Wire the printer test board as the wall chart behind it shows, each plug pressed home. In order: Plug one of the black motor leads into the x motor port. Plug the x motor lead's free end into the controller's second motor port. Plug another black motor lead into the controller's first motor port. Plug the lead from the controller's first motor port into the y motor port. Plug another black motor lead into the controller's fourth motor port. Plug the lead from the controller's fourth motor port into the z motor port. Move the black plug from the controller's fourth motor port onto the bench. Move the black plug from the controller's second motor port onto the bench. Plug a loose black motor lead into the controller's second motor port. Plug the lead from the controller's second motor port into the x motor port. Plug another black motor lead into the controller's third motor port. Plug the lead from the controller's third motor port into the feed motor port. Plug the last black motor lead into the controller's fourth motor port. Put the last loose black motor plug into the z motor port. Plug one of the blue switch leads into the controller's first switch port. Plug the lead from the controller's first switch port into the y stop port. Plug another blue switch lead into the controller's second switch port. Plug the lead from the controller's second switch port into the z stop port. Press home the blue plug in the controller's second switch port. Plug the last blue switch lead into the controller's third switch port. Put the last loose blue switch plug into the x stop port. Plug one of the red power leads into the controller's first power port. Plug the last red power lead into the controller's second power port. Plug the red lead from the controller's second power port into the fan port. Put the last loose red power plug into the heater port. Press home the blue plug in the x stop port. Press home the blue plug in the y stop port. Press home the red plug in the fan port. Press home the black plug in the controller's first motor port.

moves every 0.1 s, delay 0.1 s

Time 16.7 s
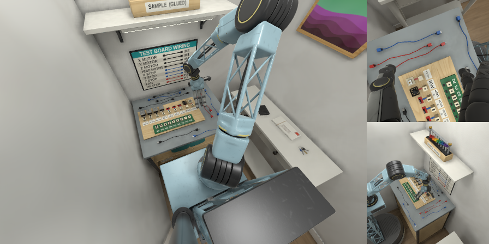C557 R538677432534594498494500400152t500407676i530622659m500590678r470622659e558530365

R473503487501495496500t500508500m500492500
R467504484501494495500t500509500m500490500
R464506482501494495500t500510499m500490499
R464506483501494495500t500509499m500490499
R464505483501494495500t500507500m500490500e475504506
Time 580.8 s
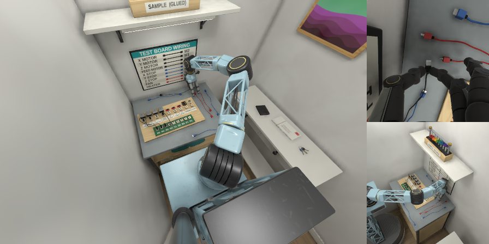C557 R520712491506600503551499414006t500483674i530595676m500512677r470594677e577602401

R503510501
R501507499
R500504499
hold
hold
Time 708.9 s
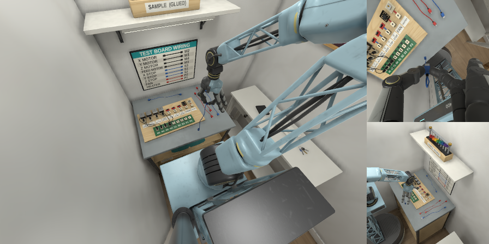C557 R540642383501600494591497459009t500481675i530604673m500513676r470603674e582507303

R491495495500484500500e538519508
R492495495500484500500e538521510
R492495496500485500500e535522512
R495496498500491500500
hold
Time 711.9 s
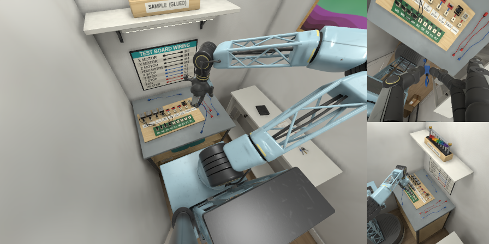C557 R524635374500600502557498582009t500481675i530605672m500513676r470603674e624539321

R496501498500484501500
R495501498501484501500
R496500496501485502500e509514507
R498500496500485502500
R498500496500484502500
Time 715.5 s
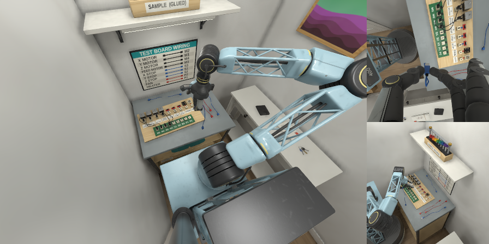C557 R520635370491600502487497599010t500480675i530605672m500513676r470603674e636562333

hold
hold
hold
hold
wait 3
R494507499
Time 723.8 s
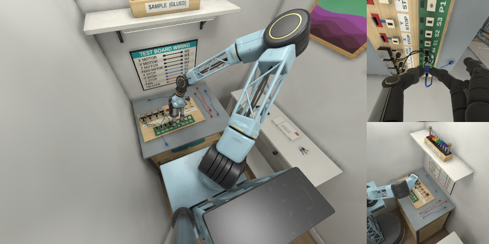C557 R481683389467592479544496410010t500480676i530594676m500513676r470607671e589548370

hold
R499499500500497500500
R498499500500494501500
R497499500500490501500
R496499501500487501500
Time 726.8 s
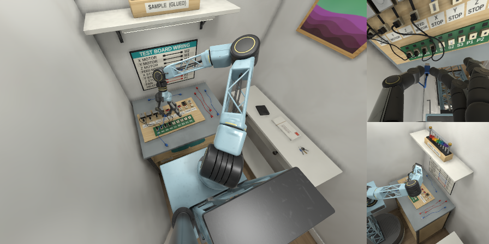C557 R469682389502591459600499504010t500480676i530594677m500513676r470607671e571575395

hold
hold
hold
R498495495501499500500
R497489489503499500500
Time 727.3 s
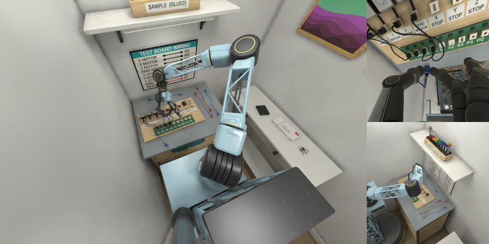C557 R469682389502591459600499504010t500480676i530595677m500514676r470607671e571575394

R497480481506498500500
R498474477508498501500
R500471477508498501500
R503470479508498501500
R506469481508497501500m500489495
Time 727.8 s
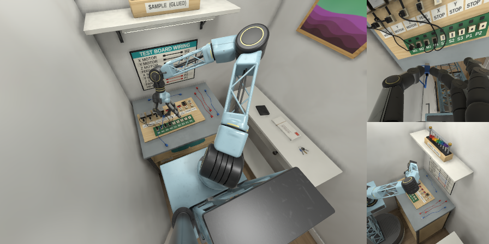C557 R468672381503595469600499507010t500480676i530595677m500514676r470607671e572562388

R509468481508497501500
R511466482507496501500
R511464483507496501500
R512465486508496501500t500509497m500487495
R512468489508495501500t500511496m500484493
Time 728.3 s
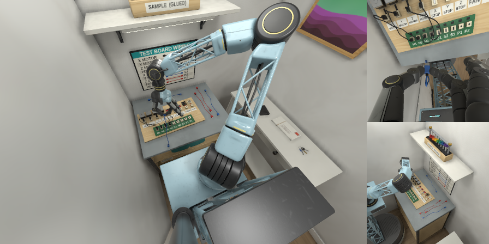C557 R473653371502599485599500513010t500480676i530595677m500513676r470607671e580541369

R516476495506496501500t500512495m500482492
R521483500504497500500t500514494m500480490
R530488508502497500500t500515494m500477489
R536491512501497500500t500513495m500480491
R538495514501498500500t500515494m500478489
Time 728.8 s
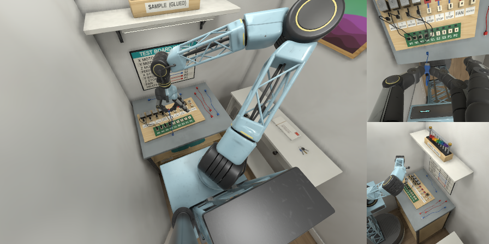C557 R482643370501600495598500519009t500481675i530595677m500513676r470607671e590536359

R535499513501499500500
R529502511
R523504509t500513495i500499500m500481491
R517504507t500507497m500488495
R511503505t500505498m500491496
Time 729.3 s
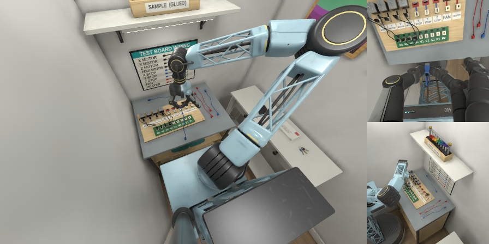C557 R500643377500600496598500521009t500481675i530594677m500513676r470607671e607542350

R505502503
Rt500506498
R500500500
hold
hold
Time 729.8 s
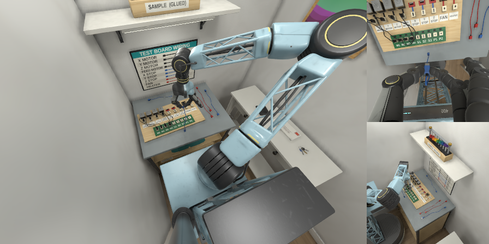C557 R502644378501600496598500521010t500480676i530594677m500513676r470607671e608543350

hold
hold
hold
hold
hold
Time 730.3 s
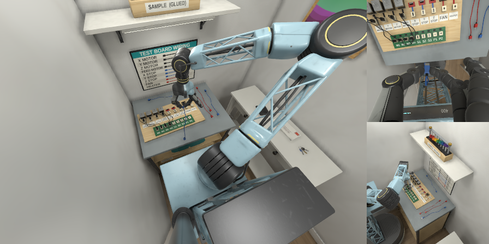C557 R502644378501600496598500521010t500480676i530594677m500513676r470607671e608543350

hold
hold
hold
hold
hold
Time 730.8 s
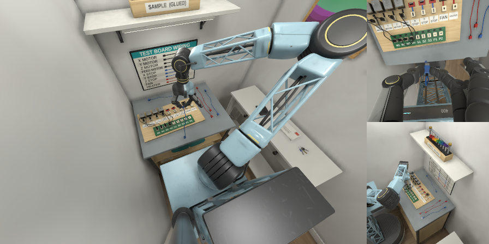C557 R502644378501600496598500521010t500480676i530594677m500513676r470607671e608543350

hold
hold
hold
hold
hold
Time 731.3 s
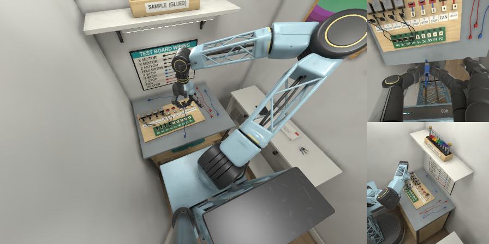C557 R502644378501600496598500521010t500480676i530594677m500513676r470607671e608543350

hold
hold
hold
hold
hold
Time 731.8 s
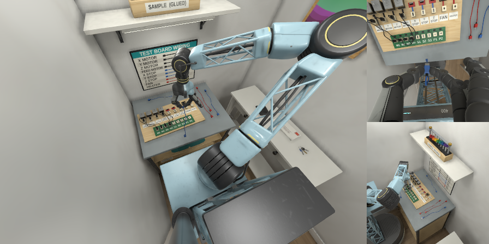C557 R502644378501600496598500521010t500480676i530594677m500513676r470607671e608543350

hold
hold
hold
hold
hold
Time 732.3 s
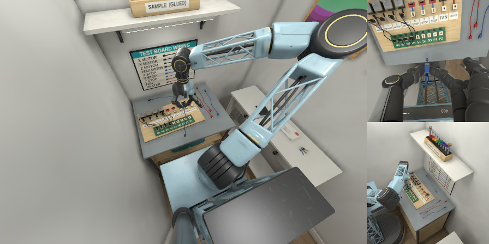C557 R502644378501600496598500521010t500480676i530594677m500513676r470607671e608543350

hold
hold
hold
hold
hold
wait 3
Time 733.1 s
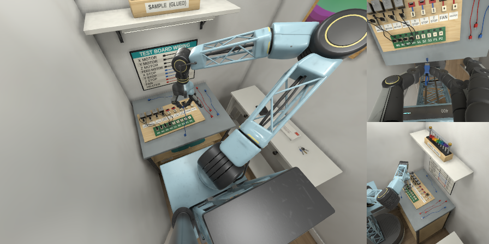C557 R502644378501600496598500521010t500480676i530594677m500513676r470607671e608543350

R501500500500503500500
R502501499500506500500
R503501498500510500500
R505501498500512500500
R505501497500514500500t500507498i500501499m500490496
R505502496500514500500t500509497m500487495
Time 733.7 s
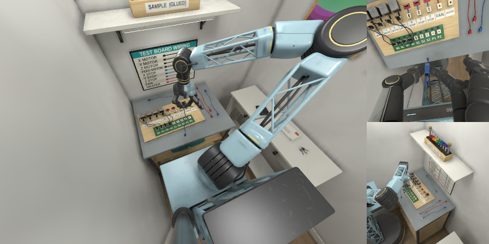C557 R503644377500600496600500506010t500480676i530594677m500513676r470607671e608539346

R505502496500515500500t500511496m500485493
R505501497500514500500t500512495m500482492
R505501496500514500500t500514495m500480491e497488485
R505502496500514500500t500515494m500478489
R505502495500515500500
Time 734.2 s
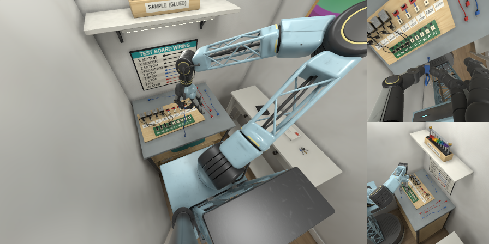C557 R506645375499600496598500483009t500481675i530594676m500513676r470607671e607535340

R506502497500515500500
R506502496500514500500
R505503495500514500500
R506503495500514500500
R507502495500514500500
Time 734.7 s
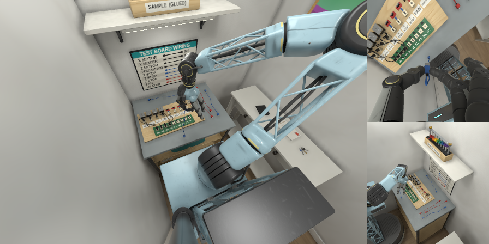C557 R509647373499600496589500455009t500481675i530594676m500513676r470607671e605528331

R507502494500514500500
R507503493499515500500
R506504493499515500500
R506504494500514500500e493489483
R504504494500514500500
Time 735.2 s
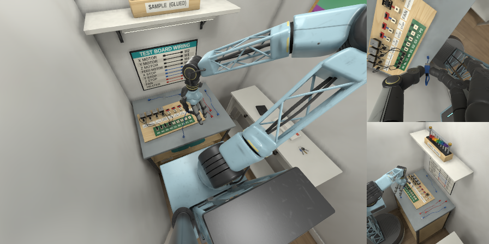C557 R512648370498600496576499435009t500481675i530594676m500513676r470607671e604525325

R502505494500514500500
R500508497500512501500
R498511498500510501500
R493516496499508501500
R488521495499506501500
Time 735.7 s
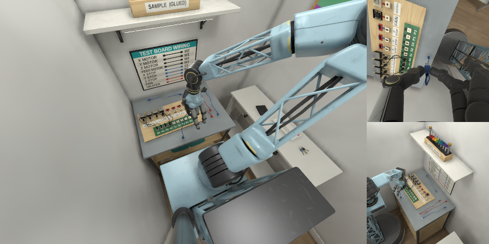C557 R513651368496600497559500419009t500481675i530594676m500513676r470607671e599520320

R486522495499504502500
R488520496499502502500
R490518496499502502500
R491516497
R492511498500501501500
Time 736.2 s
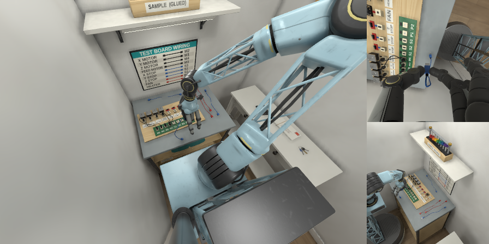C557 R506663365493600495553499415009t500481675i530595676m500513676r470607671e590519331

R494506499500501501500
R497502499t500513495i500500501m500481491
Rt500508497i500499501m500488495
Rt500506498m500491497
R500500500
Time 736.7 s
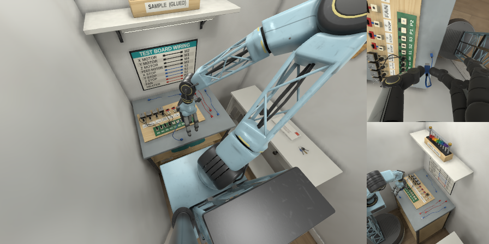C557 R504665365492600495552500414009t500481675i530595676m500513676r470607671e588519333

Rt500506498
Rm500490496
R499501500
R498504500499501501500
R495509501498501502500
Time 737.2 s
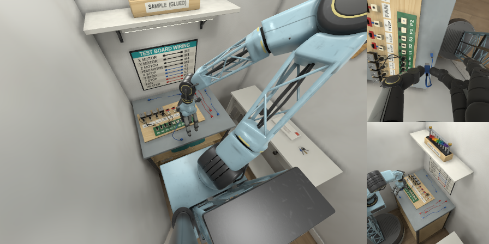C557 R504666365492600495552500414010t500480676i530594677m500514676r470607671e588519334

R492517502498502504500e496508521
R489523504497503505500
R489524508497504506500i500501500m500489495
R492521512497504506500t500509497m500486494
R493519515496503507500t500510496m500484493
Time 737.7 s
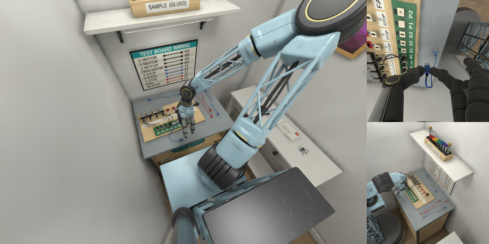C557 R499676367484598490547499412010t500480676i530595677m500513676r470607671e588526345

R491518517496503508500t500512495m500482491
R489518520496503508500t500511496i500499500m500484493
R490518521497503508500t500512496m500482492
R491517521496503509500t500514495m500480491
R494516522496502509500t500512495m500482492
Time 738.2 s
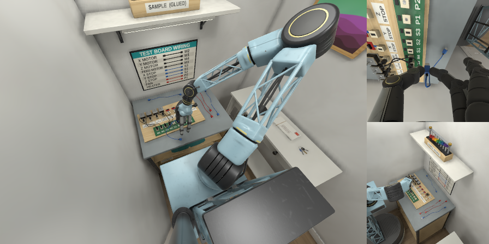C557 R494686377470594484543499410009t500481676i530594677m500513676r470607671e597542360

R497514523496502510500t500510496m500484493
R497514523496502510500t500505498i500499500m500491496
R496516522496503510500i500499500
R493518520496502510500t500506498i500501500
R493521516496502509500t500507498m500489496
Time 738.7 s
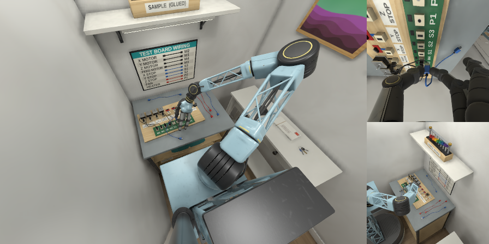C557 R491694388454586478540498408010t500480676i530593677m500513676r470607671e612567368

R493521510497502508500t500506498m500491497
R491519503498501505500
R489515498500501503500m500491496
R489511495500500501500t500507497m500489495
R492507495
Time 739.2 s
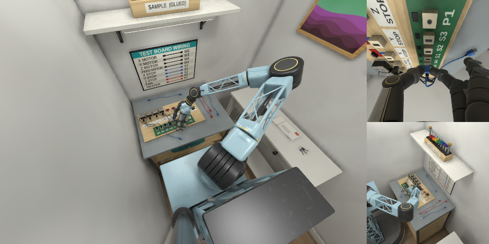C557 R486703391445579475538498408010t500480676i530595677m500513676r470607671e617587375

R495504497t500508497m500492497
hold
hold
hold
R502502501500500501500
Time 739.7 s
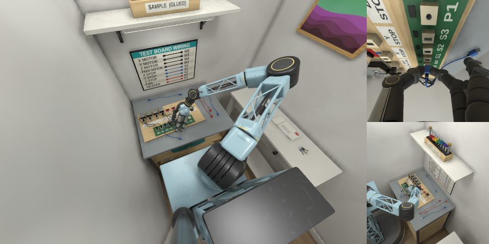C557 R484704390445580475539498408010t500480675i530595677m500514676r470607671e615587376

R503504501
R503505500500500501500
R501504500
R500504500
R500504500
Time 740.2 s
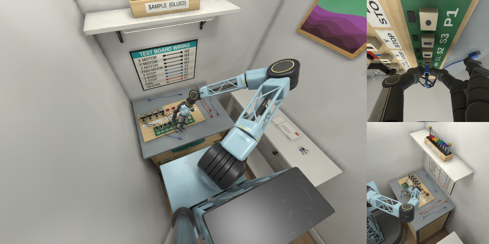C557 R485707390444579475539498408010t500480675i530595677m500514676r470607671e617590376

R499504500
R499503500
R500503500
Rt500507498m500491497
Rt500505498m500492497
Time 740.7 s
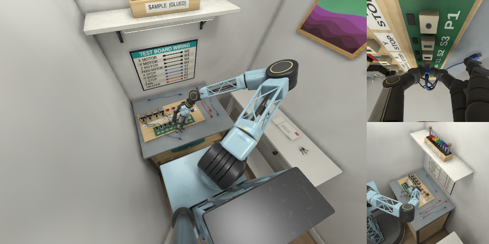C557 R485708390444579475539498408006t500483675i530595677m500512676r470607671e616591376

Rt500505499
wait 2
Rt500507497m500489496
R499501499m500490496
R499502499
Rt500508497m500488495
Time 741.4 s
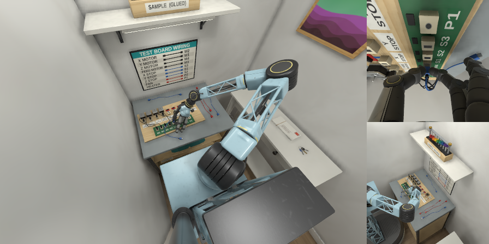C557 R485708390444579475539498408005t500484674i530595677m500512676r470607671e616591376

R500503500t500510496m500485494
Rt500512495m500482492
R499504499t500513494m500479490
R499504499t500515494m500476489
Rt500517493m500474487
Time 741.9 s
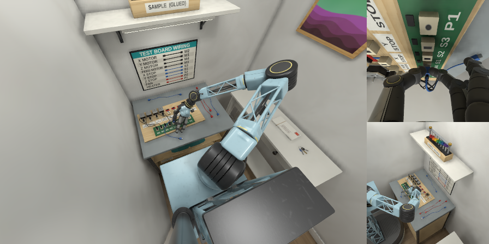C557 R485709390444579475539499408003t500485674i530595677m500512676r470607671e616591377

hold
hold
R499502499t500508497m500486495
Rt500499500m500499500
R499501499m500501500
R498501499t500499500
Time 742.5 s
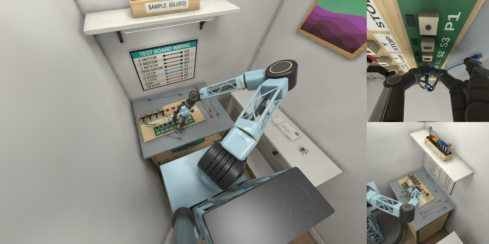C557 R485709390444579475539499408006t500484674i530595677m500513676r470607671e616591377

R498500499
R498499499t500499500m500500499
R498498500t500496500m500503500
R498498500
R499498500
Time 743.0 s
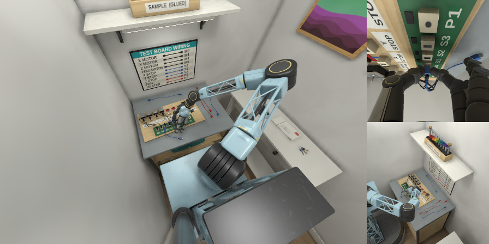C557 R484709390444579475539498408010t500481675i530595677m500515676r470607671e615591377

Rt500499500i500502499m500501500r500501499
Rt500499501i500516491m500503501r500508494
Rt500498501i500519489m500504501r500511492
Rt500498501i500519488m500504501r500511492
Rt500498501i500515489r500506495
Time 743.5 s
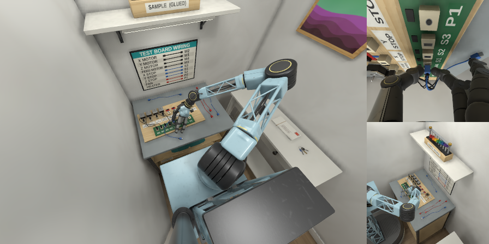C557 R484708390444579475539498408018t500478675i530610668m500519677r470613667e615591377

Ri500512491r500510492
Rt500499500m500500501r500507494
R499499500t500502500r500507494
Rt500505500m500496500
Rm500495500
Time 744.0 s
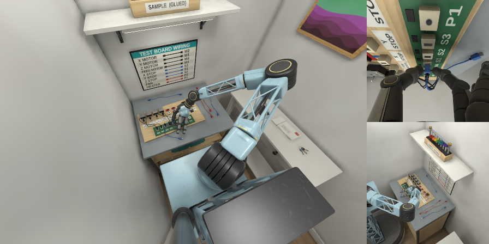C557 R484708390444579475539498408020t500478676i530624657m500521678r470624658e615591377

Rt500505500m500495500
Rt500505500m500495500
Rt500505498m500492497r500499500
Rt500516493i500496503m500475489r500496504
R500500500t500526487i500493506m500461478r500493506
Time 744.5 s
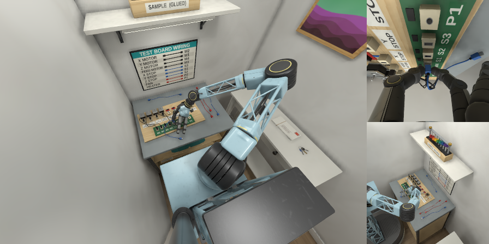C557 R484708390444579475539498408011t500482676i530624657m500516678r470623658e615591377

Rt500529485i500493506m500458474r500492506
Ri500492506r500492506
R499499500i500492506r500492506
Ri500492506r500492505
R500500500i500492505m500458475r500492505
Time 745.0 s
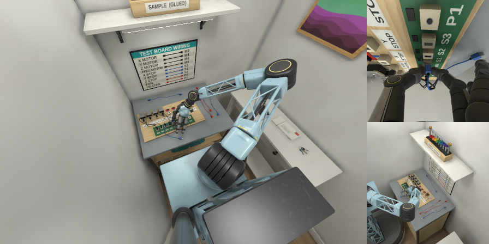C557 R483708390444579475539498408008t500484675i530612667m500515678r470612667e615591377

R500501500i500493505r500492505
R500502500i500495503r500492505
Ri500496502r500492505
R500503500i500500499r500494503
R500506500i500498501
